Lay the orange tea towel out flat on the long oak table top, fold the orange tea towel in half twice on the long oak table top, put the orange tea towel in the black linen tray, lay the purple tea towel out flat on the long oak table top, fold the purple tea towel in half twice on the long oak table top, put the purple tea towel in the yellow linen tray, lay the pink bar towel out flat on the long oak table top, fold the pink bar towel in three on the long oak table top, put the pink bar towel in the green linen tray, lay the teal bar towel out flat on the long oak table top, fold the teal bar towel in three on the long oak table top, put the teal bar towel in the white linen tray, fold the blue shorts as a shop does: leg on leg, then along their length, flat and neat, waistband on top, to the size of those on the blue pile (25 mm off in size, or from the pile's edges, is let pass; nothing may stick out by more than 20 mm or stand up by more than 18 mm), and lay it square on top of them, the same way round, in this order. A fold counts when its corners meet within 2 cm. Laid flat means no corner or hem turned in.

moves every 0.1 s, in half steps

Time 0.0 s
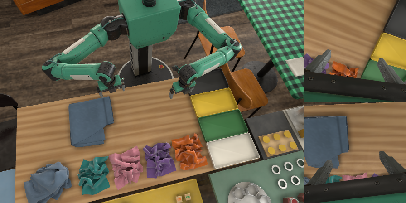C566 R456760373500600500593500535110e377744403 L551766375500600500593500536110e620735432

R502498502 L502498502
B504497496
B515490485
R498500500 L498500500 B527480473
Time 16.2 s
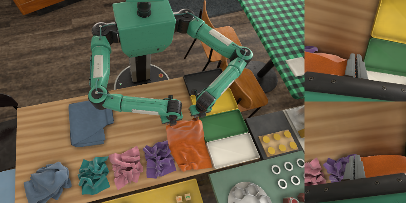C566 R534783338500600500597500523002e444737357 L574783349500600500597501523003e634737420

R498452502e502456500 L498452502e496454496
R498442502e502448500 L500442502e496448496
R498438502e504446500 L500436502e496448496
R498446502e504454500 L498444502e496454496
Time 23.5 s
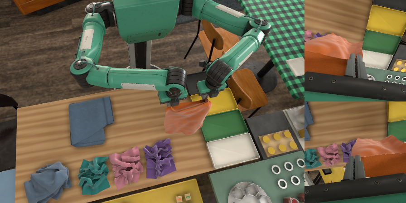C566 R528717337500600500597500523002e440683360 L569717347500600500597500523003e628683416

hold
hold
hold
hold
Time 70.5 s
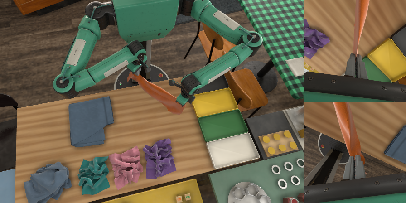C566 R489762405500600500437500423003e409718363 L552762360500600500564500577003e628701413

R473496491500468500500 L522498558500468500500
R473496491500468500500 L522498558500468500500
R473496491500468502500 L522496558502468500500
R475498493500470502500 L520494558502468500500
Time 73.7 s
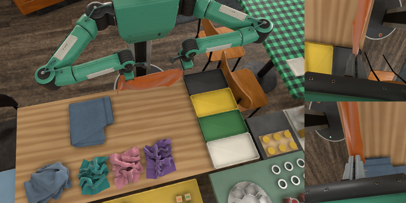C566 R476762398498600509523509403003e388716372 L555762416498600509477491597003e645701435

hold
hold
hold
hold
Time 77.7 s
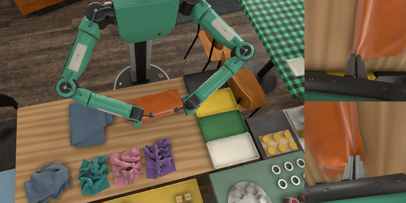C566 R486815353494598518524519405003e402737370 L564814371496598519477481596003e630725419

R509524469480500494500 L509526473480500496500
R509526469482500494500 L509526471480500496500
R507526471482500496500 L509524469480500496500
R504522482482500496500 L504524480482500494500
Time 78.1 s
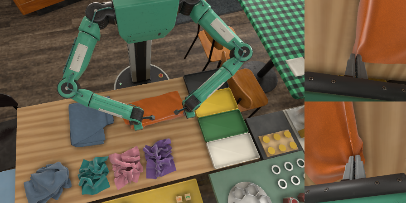C566 R488820346498600505524505403003e403739370 L566820364499600505477495597003e630727419

R500518496484500496500 L500520496486500497500
L499512506492500497500
R500504502 L502508504
hold
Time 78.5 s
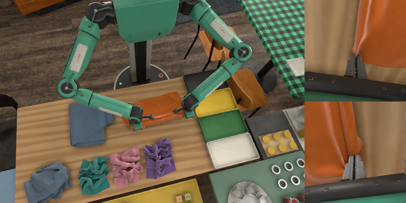C566 R488823346499600500524500403003e403740371 L566822364500600500477500597003e630729420

hold
hold
hold
R498496502498500500500
hold
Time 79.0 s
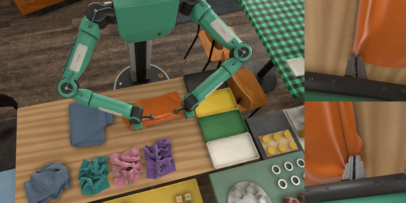C566 R487822346499600499524500403003e402740371 L566822364500600500477500597003e630728420

hold
R498498500500500500500
hold
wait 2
R500500502500500500540 L500500502500500500540
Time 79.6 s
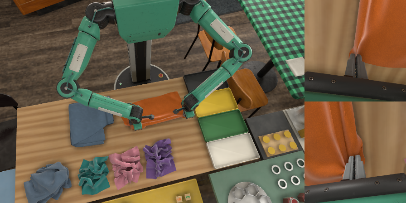C566 R487822345499600500524500403003e402740371 L566822364500600500477500597003e630728420

R500500502500500500540 L500500502500500500540
R500498502500500500540 L500498502500500500540
R500496502500500500540 L500496502498500500540
R500498502500500500534 L500498502498500500529
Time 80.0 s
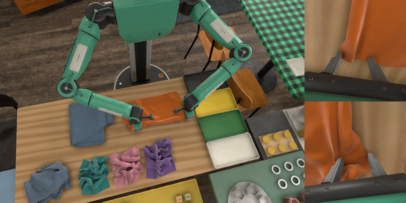C566 R487822345499600500524500403068e402740371 L566823364500600500477500597072e630728420

hold
hold
R500498502
hold
hold
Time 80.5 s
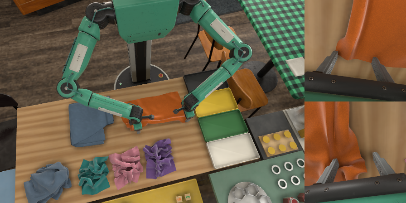C566 R487822345499600500524500403080e402740371 L566823364500600500477500597080e630729420

R500474502498500500530 L498474502500500500530
R500450500 L498450502
R500440500500500500500 L500438502
R500446504500498500500 L500440502500502500500
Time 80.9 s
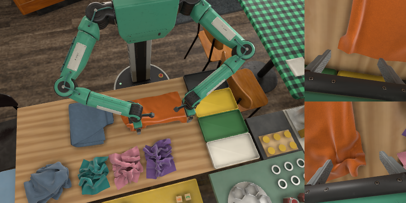C566 R487813345500600499524499403110e401736371 L566813364500600500477501597110e632725421

R497450512500484500500 L493446509500516500500
R494454522500470500500 L484454519500530500500e503470494
R491456527500462500500 L481458526500536500500
R489458529502462502500 L483458526500538500500
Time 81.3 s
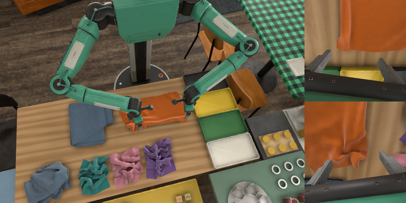C566 R486803350500600499545499411110e397731370 L563803368500600499499501600110e634718421

R491458527502462502500 L483458526502538500500
R491458527500462500500 L484460524502538500500
R489458525500462500500 L482460524500538500500
R489460527500462500500 L480458524500538500500
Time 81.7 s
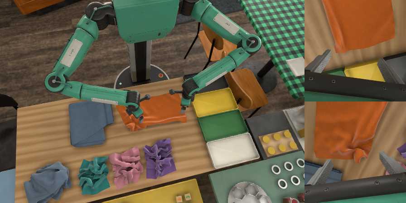C566 R484794355500600499568500427110e394726370 L559795373500600500527500596110e635713421

R491460527500462500500e490472499 L482458524500538500500
R491460527502462500500 L482458522500538500500
R491458527502464502500 L482460524500538500500
R491458527500464502500 L481460526500538500500
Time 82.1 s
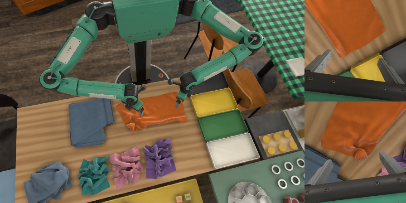C566 R482786360499600499586500449110e391720371 L555786378500600499554501584110e635709421

R489458527500462500500 L481458526500536500500
R489458529500462500500 L481458526502536500500
R489458529500462500500 L483458526502538498500
R489460527502462500500e494490503 L484460524500538500500e496472496
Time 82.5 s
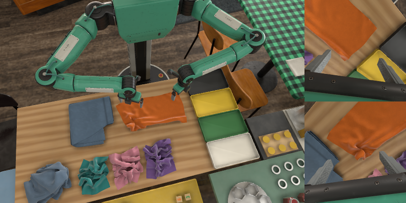C566 R480777366500600499597500475110e388716372 L551777383500600500575500566110e635704420

R491458527502462500500e492476501 L484460524500538500500
R493458529500462500500 L483460526500538500500
R491458529500462502500 L483458526500538500500
R487458529500462502500 L483460526500538500500
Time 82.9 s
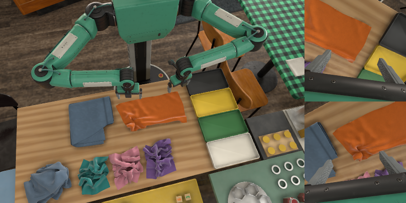C566 R478768372499600499600501504110e386711372 L548769389500600500591500542110e634698420

R489458525500464500500 L484460524500538500500
R492462523502466500500 L484462524500534500500
R494478516500478500500 L490478515500522500500
R497492506500492500500 L497492506
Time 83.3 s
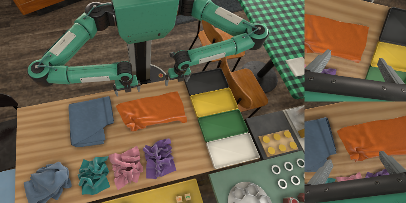C566 R476762376500600499597500524110e384707373 L545763392500600499597500523110e633695419

hold
hold
hold
hold
R498526482500500500460 L512526481500500500460
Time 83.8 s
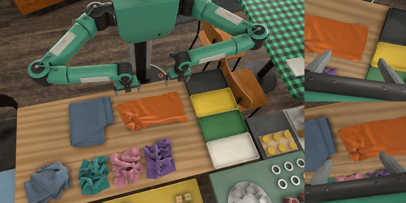C566 R476762375500600499597500524110e384707373 L545763392500600500597500523110e633695419

R498554462500500500460 L524556458500500500460
R497570451500502500460 L531568447502500500460e500534498
R497568451500502500460 L533564447500500500460e498530498
R496566455500500500460 L531564449498500500460e498530496
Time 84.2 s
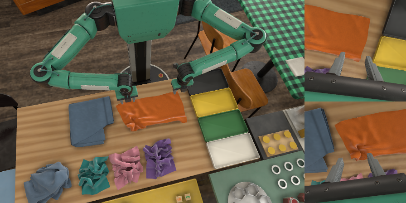C566 R476776365500600500597500523044e384713374 L551776381500600501597500523037e634701419

R494564457498500500460 L529566451498500500463
R495564453498500500474 L531566449
R495564451 L531566449
R495566451 L531566449500498500500
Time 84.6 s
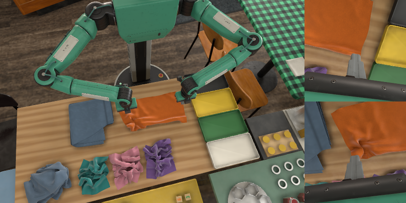C566 R474790355499600500597501523000e385719374 L558790370500600500597500523000e633709418

R495566453 L531566451
R494568455 L533564451
R494564459 L533556455
R496538476e515512495 L519534472
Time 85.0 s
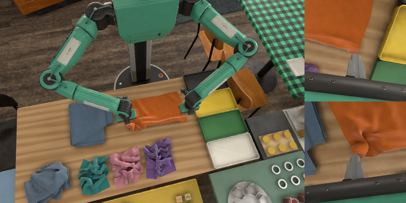C566 R473805345499600500597501523000e388725373 L565804359500600501597500524000e630716416

R499512492e506500497
L500496502
hold
hold
